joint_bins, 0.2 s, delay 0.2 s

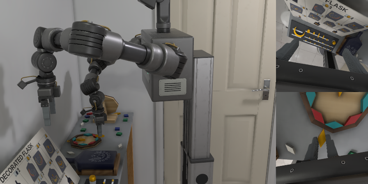R joints 69 37 -109 114 -67 -28 155, 376 -246 71, 0 0 -100, 16 -99 0, 20. L joints 115 37 -108 100 -84 19 151, 532 291 395, 0 0 -100, 0 -100 0, 110. Torso joints 932. Base. Camera 309 1408 814, -9 -95 -29, -99 10 -3

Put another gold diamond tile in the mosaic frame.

131 132 128 118 132 135 110 34 128 128 128 128 128 128 128 255 128 128 128 128
